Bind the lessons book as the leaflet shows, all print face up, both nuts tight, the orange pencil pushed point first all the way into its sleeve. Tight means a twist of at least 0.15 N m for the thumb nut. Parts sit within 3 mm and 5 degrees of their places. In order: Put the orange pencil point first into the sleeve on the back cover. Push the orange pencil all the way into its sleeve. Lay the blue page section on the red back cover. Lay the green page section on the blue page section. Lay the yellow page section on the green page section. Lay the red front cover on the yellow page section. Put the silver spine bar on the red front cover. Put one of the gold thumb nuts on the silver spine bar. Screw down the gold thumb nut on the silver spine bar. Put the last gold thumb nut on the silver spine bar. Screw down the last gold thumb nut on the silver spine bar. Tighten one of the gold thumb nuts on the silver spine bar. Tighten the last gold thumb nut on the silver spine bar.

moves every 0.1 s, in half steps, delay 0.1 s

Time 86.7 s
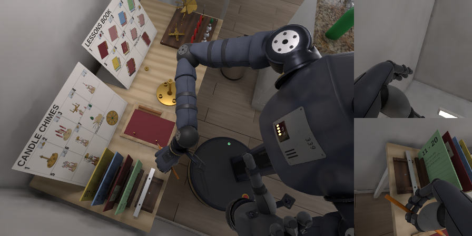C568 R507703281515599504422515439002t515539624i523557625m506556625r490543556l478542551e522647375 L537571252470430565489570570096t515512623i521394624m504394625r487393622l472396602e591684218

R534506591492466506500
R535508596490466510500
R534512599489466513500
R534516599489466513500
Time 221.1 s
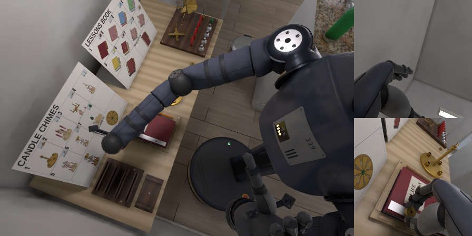C568 R464713314500600500551500586014t515532624i524560625m506562625r490542557l478541551e512647338 L537571252470430565489570571096t515512623i521394624m504394625r487393622l472396602e591684219

R500498500500436500500t500497500i500502500m500502500
R500500500500402500500t500496500i499503500m500503500
R501500502500388500500t500494500i500507500m500506500r500500501l501500501e504492584
R501500502500388500500t500495500i500506500r500499503l501499502
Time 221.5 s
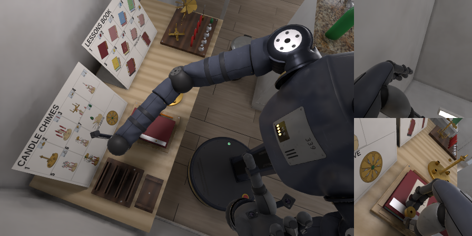C568 R464713314500600500504500600021t515528624i524564625m506565625r491541558l478540552e513647350 L537571252470430565489570570096t515512623i521394624m504394625r487393622l472396602e591683218

R501500502500388500500r499500506l500499505
R500500500500390500500r499500505l500499504e510470592
R500500500500390500500r499500502
R498500501500390500500i500501500r500500502l501500502e516458590
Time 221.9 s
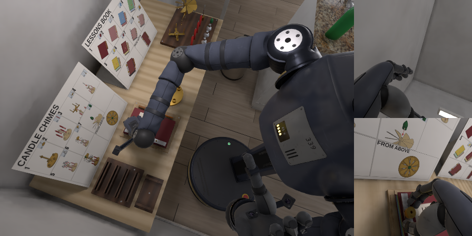C568 R464713314500600501428499570030t515524624i524569625m506570625r490540563l479539557e515641369 L537571252470430565489570570096t515512623i521394624m504394625r487393622l472396602e591683218

R498500501499388498500r500500502
R498498501497388500500e523452580
R500498500497390500500r500500502l500500501
R500498500498410501500r500500501l500500501
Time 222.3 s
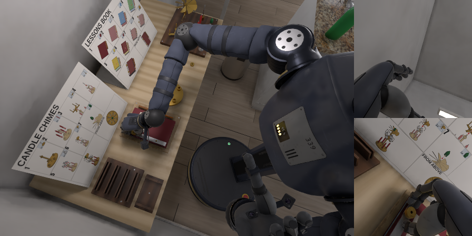C568 R464713314500600501400500494030t515524624i524570625m506570625r490540565l479539558e519632385 L537571252470430565489570570096t515512623i521394624m504394625r487393622l472396602e591683218

R497498500497454502500
hold
R497500500499500498500
Rt500507500i500493500m500492500
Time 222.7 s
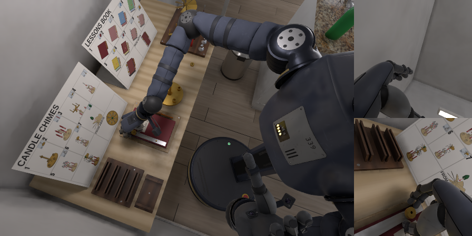C568 R464713314500600500407500464030t515524624i524570625m506570625r490540566l479539559e520629388 L537571252470430565489570570096t515512623i521394624m504394625r487393622l472396602e591683218

R497500500t500502500i500497500m500499500
Rt501507499i499496500m500496499r500500499l500501499
Rt500503500i500495500m500495500r500500501l500500501
Rt500500501i500495500m500495500r500500501l500500501
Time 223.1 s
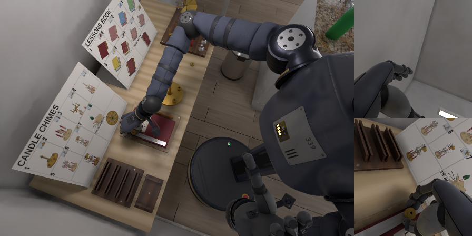C568 R464713314500600500407500464022t515529624i524565625m506565625r490540566l479539559e520629388 L537571252470430565489570570096t515512623i521394624m504394625r487393622l472396602e591683218

Rt500497500i500495500m500496500
Rt500504499i499499499m500499499r500500499
Rt501512497i499496499m500496498r500500497l500501498
Ri499497499m500496498l501500497
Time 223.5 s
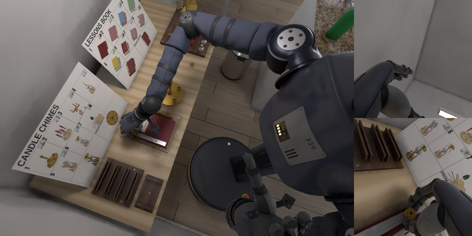C568 R464713314500600500407500464016t515529624i523560625m506561625r490540565l479539559e520629388 L537571252470430565489570570096t515512623i521394624m504394625r487393622l472396602e591683218

Rt501511497m500496498r500500497l501501497
Rt501512496i499496498m500494497r500500497l501501497
R497500500i499495498r500500497
Rt501514496i499494498m500493497r500500497l500500498
R498500501m500493498r500500497l500500498
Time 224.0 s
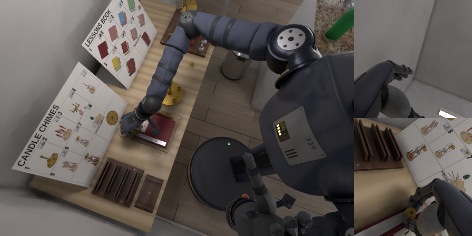C568 R464713314500600500407500464015t515530624i523559624m506561624r490540561l479540555e520629388 L537571252470430565489570570096t515512623i521394624m504394625r487393622l472396602e591683218

Rt501516495i499494498l500500498
Rt501518495i499493498m499492497r500501497l500501498
Rt501519494m499491496l500501498
R500500500500520500500e497506492
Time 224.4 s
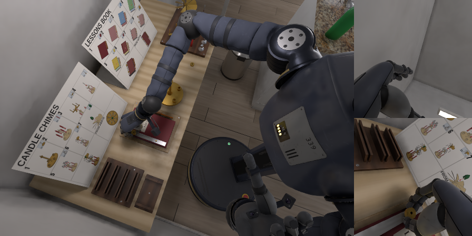C568 R463713314500600500407500464014t515530624i523559625m506560625r490541558l479541553e520629388 L537571252470430565489570570096t515512623i521394624m504394625r487393622l472396602e591683218

R500500500500564500500i499492497r500501499l500501499
R499500498500598500500e485544449
R500500497500612500500
R500498497501614502500r499501499e475544417
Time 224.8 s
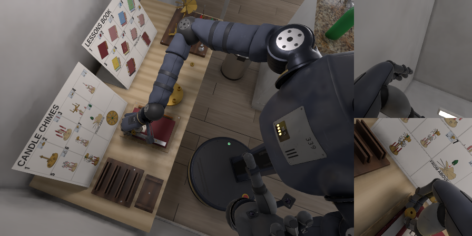C568 R463713314500600499401500514013t514531624i524558624m506560625r490542557l478542551e518637379 L537571252470430565489570570096t515512623i521394624m504394625r487393622l472396602e591683218

R500498497502612499500
R500498497502612499500
R502498499502612499500t505518495m500492497r500501500e488532405
R502500499500612500500
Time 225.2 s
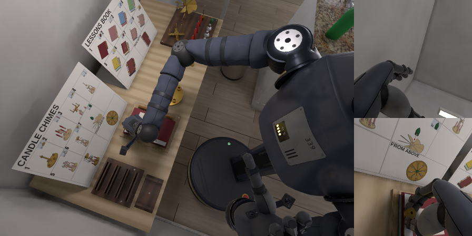C568 R463713314500600500444500583013t513531624i524558624m506560625r490542556l478542551e514645360 L537571252470430565489570570096t515512623i521394624m504394625r487393622l472396602e591683219

R502500499500614500500
R502500499500614500500e493510411
R500500497502612499500
R500498497500590497500t502510497i499495498m500495498
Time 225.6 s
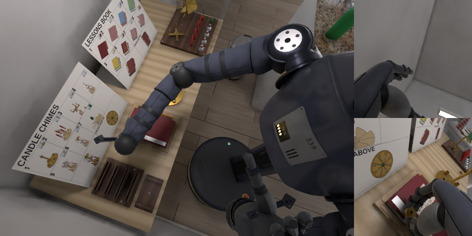C568 R464713314499600500524500597013t514532624i524559625m506560625r490543556l478542551e513648341 L537571252470430565489570570096t515512623i521394624m504394625r487393622l472396602e591683218

R500498497499546498500t500501500i500499500m500499500
R500498497498490501500t499498500i500501500m500501500
R500498497500436503500t499497500i500502500m500502500
R500500500501400502500t500496499i499502499m500503499e504502571
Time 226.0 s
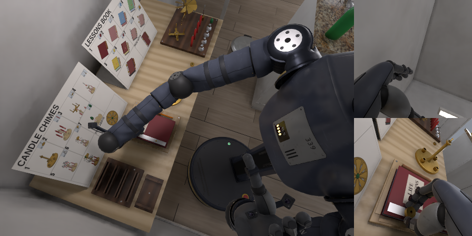C568 R464713314500600500542500591017t514530624i525562625m506562626r490543556l478542551e513648341 L537571252470430565489570570096t515512623i521394624m504394625r487393622l472396602e591683218

R500502500500388500500t500494500i499506500m500507500r500499502l500499501
R500502500500388497500i499507500m500507499r500498503l500498503
R503500500500390500500m501505500r500497504l501498506e506478590
R503498500500390500500t501499500i500502500m501501500r500499506l500500504
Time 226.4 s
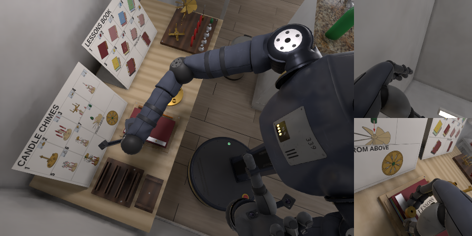C568 R464713314500600500463500593029t514525624i523569625m506570625r490541559l478540553e514645359 L537571252470430565489570570096t515512623i521394624m504394625r487393622l472396602e591683218

R501498502500388500500l500500503
R500500500500388500500r500500504l500500502e517458591
R500500500499390498500
R498498501499390498500r500500502e520450579
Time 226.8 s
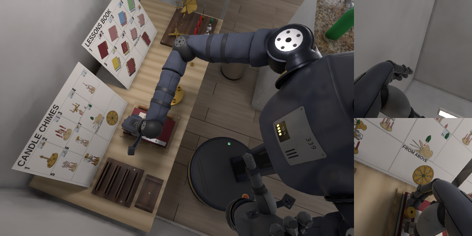C568 R464713314500600501406500535030t515524624i523570625m507570625r490540564l478540558e517637378 L537571252470430565489570570096t515512623i521394624m504394625r487393622l472396602e591683218

R498498501497388500500l501500501
R498496501497410502500
R496496501497454502500
Rl500499501
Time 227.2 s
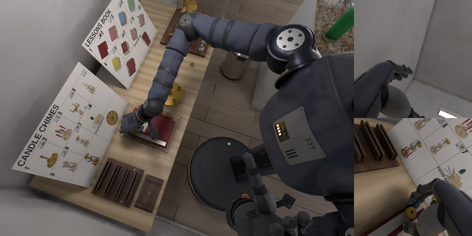C568 R464712314499600501406500465030t515524624i523570625m507570625r490540566l479540559e520629388 L537571252470430565489570570096t515512623i521394624m504394625r487393622l472396602e591684218

hold
Rt500506500i500493500m500493500
R501502502t500511500i500489500m500489500
Rt500501500i501500500m500499500
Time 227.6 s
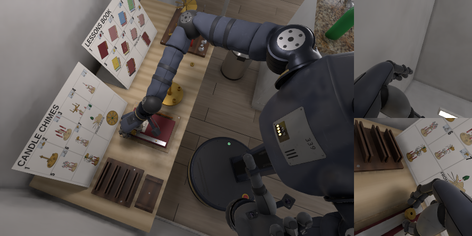C568 R464712314500600500407500464024t515527624i524566625m507566625r490540566l479539560e520629388 L537571252470430565489570570096t515512623i521394624m504394625r487393622l472396602e591684219

Rt501506498i500499499m500498498r500500499l500500499
Rt501512496i499497498m499495497r500500497l501500497
Rt502520494i498490497m499490496
Rt501518495i499492498m499491497r500500497l501501497
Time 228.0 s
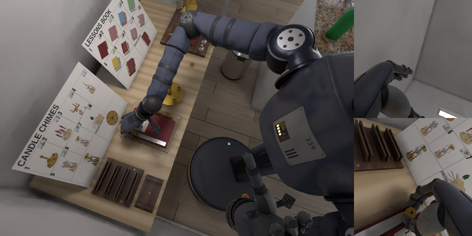C568 R464713314500600500407500464015t515532623i523561624m506563624r490540564l479539558e521630388 L537571252470430565489570570096t515512623i521394624m504394625r487393622l472396602e591684219

Ri499495499r500500497l501501497
R497500500
Rr500500497l500500498
Rl500500498
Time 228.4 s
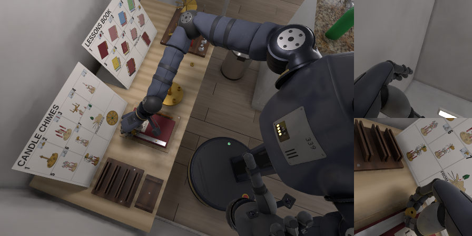C568 R464713314500600500407500464014t515532624i523560624m506563624r490540561l479540555e521630388 L537571252470430565489570570096t515512623i521394624m504394625r487393622l472396602e591684219

Rr500501497l500500498
hold
R497500500500520500500r500501498l500501498e496506491
R497502500502564499500
R497502500500600500500e485544449
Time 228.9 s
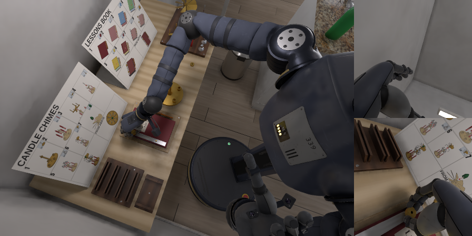C568 R464713314500600500403500475014t516532624i523560624m506562624r490541557l479541552e520632385 L537571252470430565489570570096t515512623i521394624m504394625r487393622l472396602e591683218

R498500501500612500500r499501499l500501499
R498500501500614500500
R498502501503614500500e479542409
R498502501503614500500
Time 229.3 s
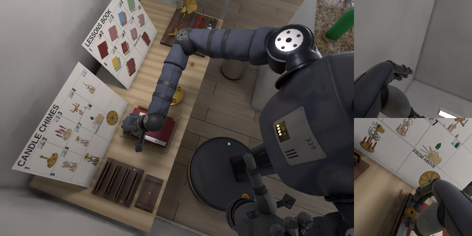C568 R464713314500600499415501553014t515533624i523560624m506563624r490542556l478542551e516642370 L537571252470430565489570570096t515512623i521394624m504394625r487393622l472396602e591683218

R498502501502614499500
R501502502502614499500e489526407
R501502502502614499500
R502502499502612499500
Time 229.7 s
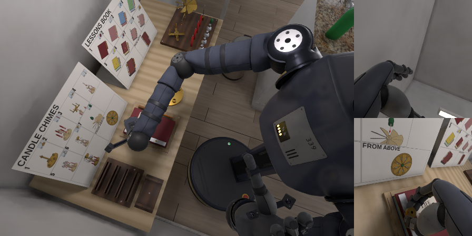C568 R463713314499600500483500598014t515533624i523560624m506563624r490542556l478542551e513648350 L537571252470430565489570570096t515512623i521394624m504394625r487393622l472396602e591684219

R503502500500612500500
R504502499500590500500t500509497i500497499m500495498r500501500
R504502499502546499500t500501500i500499500m500499500r500501500
R503500500500490500500t500498500i500501500m500501500r500499500
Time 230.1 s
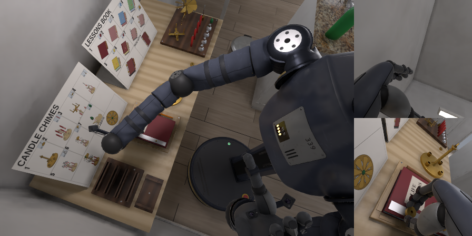C568 R464713314500600500552500586014t515533624i524561624m505563624r490542556l478542551e513648337 L537571252470430565489570571096t515512623i521394624m504394625r487393622l472396602e591684219

R502500499498436501500t500497500i499502500m500503500r500499500e502504548
R500502500500400500500t500496500i499503500m500504500
R500500500500388500500t500494500i500505500m500505500r500500502l500499501
R500500500500388500500i500506500r500500504l501498505e505486588
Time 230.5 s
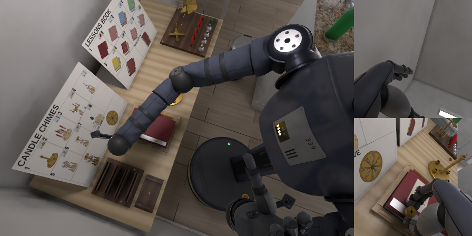C568 R464713314500600500504500600021t515529624i523564625m505566625r490542556l478542551e514648350 L537571252470430565489570570096t515512623i521394624m504394625r487393622l472396602e591683218

R500500500500388500500i501504500m501502500r500499503l500499504
R500500500500388500500r500499506l501498504
R501498502500390500500t500499501l500499504e512462592
R501498502500390500500i500501501m500501501r500500504l501499504
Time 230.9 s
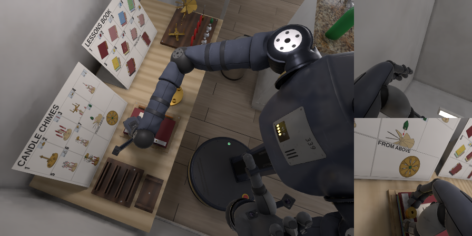C568 R464713314500600500428500570029t515525624i524569625m506569625r490540562l478539556e516642369 L537571252470430565489570570096t515512623i521394624m504394625r487393622l472396602e591683218

R500500500500388500500r500500502
R498500501499388498500r500500502e520450579
R498502504499390498500t499499500l500500501
R498500504498410501500
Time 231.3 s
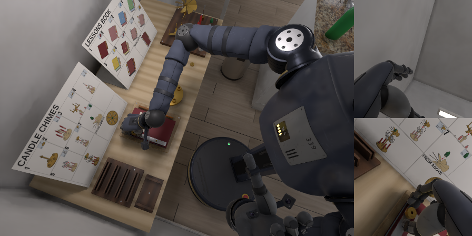C568 R464713314501600501400501494030t516525625i524570626m506570626r490540565l479539559e519632385 L537571252470430565489570570096t515512623i521394624m504394625r487393622l472396602e591683218

R497500502497454502500t499498500
Rt499499500
hold
R498500501500500500500t500509500i500491500m500492500
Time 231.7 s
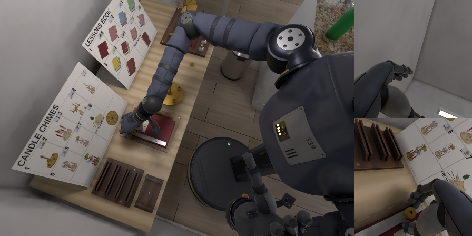C568 R464713314500600500407500464031t515523625i524570626m506570625r490540566l479539559e521630388 L537571252470430565489570570096t515512623i521394624m504394625r487393622l472396602e591683218

R500500500t500503499i500498499m500499499
Rt501510498i500495499m500495499r500500499l500501499
Rt501516495i499493497m500493497r500500497l501500497
Rt502520494i499489498m500489497l501501497
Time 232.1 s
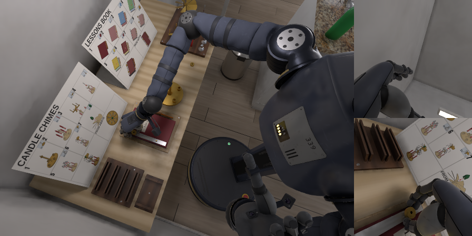C568 R464713314500600500407500464020t515530624i524565625m506565625r490540565l478539559e521630388 L537571252470430565489570570096t515512623i521394624m504394625r487393622l472396602e591683218

Ri499492498r500500497
Rr500500497l501501498
Rt502518494l500500498
Rr500500497l500500498
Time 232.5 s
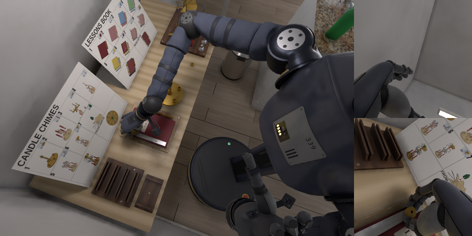C568 R464713314500600500407500464014t515532624i523561624m507562624r490540561l479540556e521630388 L537571252470430565489570570096t515512623i521394624m504394625r487393622l472396602e591683218

R497498500l500500498
Rr500501497l500501498
hold
hold
R499498498500546500500r500501498l500501498e493518480
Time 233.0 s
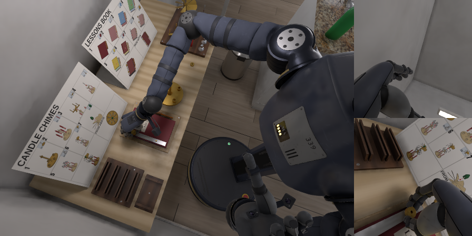C568 R464713314500600500407500464014t515532624i523561624m507562624r490541558l479541553e521630388 L537571252470430565489570570096t515512623i521394624m504394625r487393622l472396602e591683218

R499500498500592500500
R499500498500612500500e480548435
R499498498500614500500r499501499
R499498498500614500500
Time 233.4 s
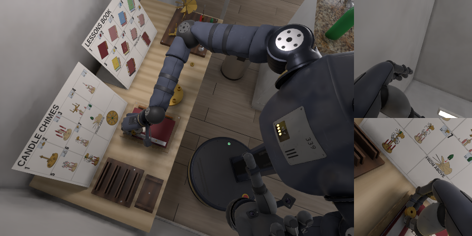C568 R464713314500600499403500526014t515532624i523561624m507563625r490542556l478542551e517639376 L537571252470430565489570570096t515512623i521394624m504394625r487393622l472396602e591683219

R499498498503614500500e481540405
R500498500503614500500
R500498500502614499500
R500498500500614500500e490520408
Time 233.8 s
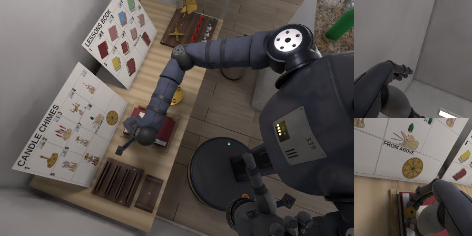C568 R464713314500600499454500589014t514532624i523561624m507563625r490542556l478542551e515647357 L537571252470430565489570570096t515512623i521394624m504394625r487393622l472396602e591683218

R500496500500614500500
R500496500502614499500
R502498499502606499500t503513496i499496499m499493497
R502498499502564499500t501504499i500498500m500498499
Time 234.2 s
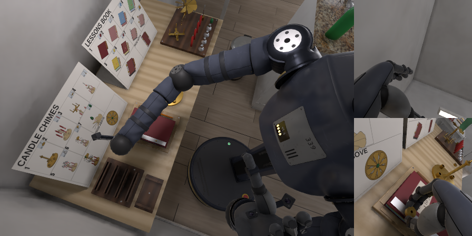C568 R464713314500600500536500593014t514533623i524561624m506563625r490542556l478542551e513648339 L537571252470430565489570570096t515512623i521394624m504394625r487393622l472396602e591683219

R503498500500514500500t500499500i500501500m500501500
R501498502500456500500t500497500i500501500m501502500e500502534
R501498502500412500500t500497500i500503500m500503500
R500500500500392500500t500496500i500504500m500504500
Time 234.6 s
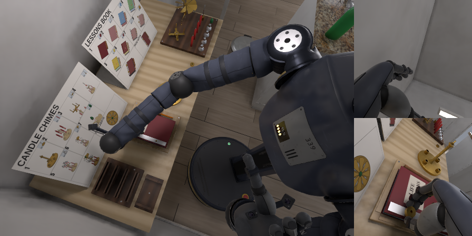C568 R464713314500600500532500595018t514530624i524563625m507565625r490542556l478542551e513648344 L537571252470430565489570570096t515512623i521394624m504394625r487393622l472396602e591684218

R502502499500388500500t500494500i500505500m500504500r500500503l500499504e507490584
R503502500500388500500i500504500m500503500r500499503l500499503
R501500502500390500500r500498507l501498506
R501500502500390500500i500502500r500499504l501499503e510466592
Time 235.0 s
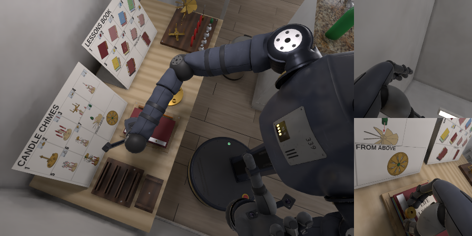C568 R464713314500600500451500587029t514524624i524568625m506569625r490542559l478541554e515645362 L537571252470430565489570570096t515512623i521394624m504394625r487393622l472396602e591683218

R500498500500390500500r500500504l500500503
R500498500499390498500r500500502l500500502
R500500500499388498500r500500502e523454582
R497500500498388501500r500500502
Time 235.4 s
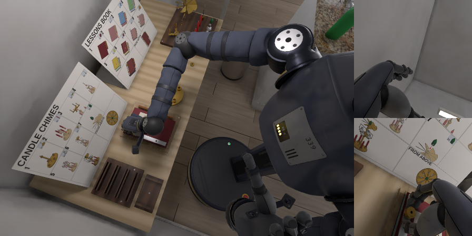C568 R464713314501600501403500523031t514524624i524570625m506570625r490541564l478540558e518636380 L537571252470430565489570570096t515512623i521394624m504394625r487393622l472396602e591683218

R497498500498396501500l501500501e514452554
R497498500497436500500t501500500r500499502
R496498501496478501500t501506500i499498500m500497500r500499500l501500500
Rt502512498i499495499m500494498r500500497l500500497
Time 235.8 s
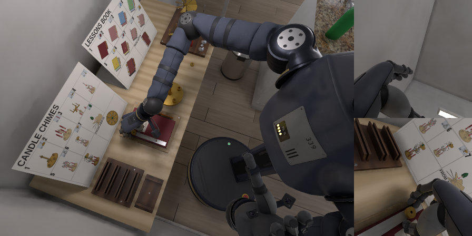C568 R464713314500600501407500464030t515524624i524570625m506570625r490540566l479539559e520630388 L537571252470430565489570570096t515512623i521394624m504394625r487393622l472396602e591683218

Rt500501500i500498500m500498500r501500500l500500501
Rt500501501i500492501m500497501r500500501
R497498500500500500500t499496501i501492501m500498501r500500502
Ri500496500m500496500
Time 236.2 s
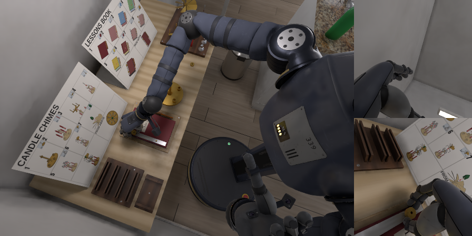C568 R464713314500600500407499464021t515528624i524564626m506565625r490540565l479539560e521630388 L537571252470430565489570570096t515512623i521394624m504394625r487393622l472396602e591683218

Rt500497500i500497500m500495500
Rm500495500
Rt500504499i500498499m500500499
Rt501512498i499495498m500497498r500500498l500500498
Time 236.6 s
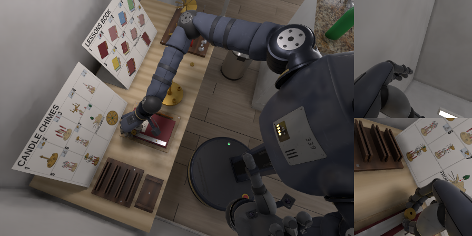C568 R463713314500600500407500464019t515526624i524559626m506561626r490540566l479539560e520629388 L537571252470430565489570570096t515512623i521394624m504394625r487393622l472396602e591683218

Rt501518495i499492497m499494497r500500497
R501500502l501500497
Rt501516495i498492497m499493497r500500497
Rt501515496i498491497m500492497r500500497l501501498
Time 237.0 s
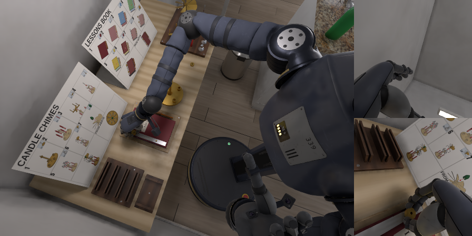C568 R464713314500600500407500464014t515531623i524558625m506561625r490540563l479540557e521630388 L537571252470430565489570570096t515512623i521394624m504394625r487393622l472396602e591683218

Rl501500498
Rr500500497l500500498
hold
Rt501517495r500501497l500500498
Rl500501498
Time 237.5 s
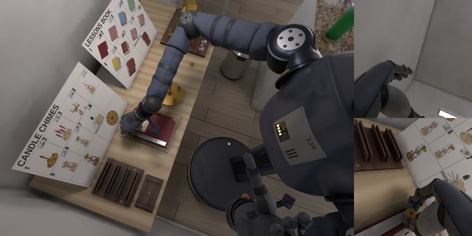C568 R464713314500600500407500464014t515530624i524558625m506560625r490540559l479540554e520630388 L537571252470430565489570570096t515512623i521394624m504394625r487393622l472396602e591683218

R500500503500508500500r500501498l500501498
R500502500502546499500t501517494m500492496l500501498
R500502500502588499500e487538458
R500502500500608500500i498491497r499501499l500501499
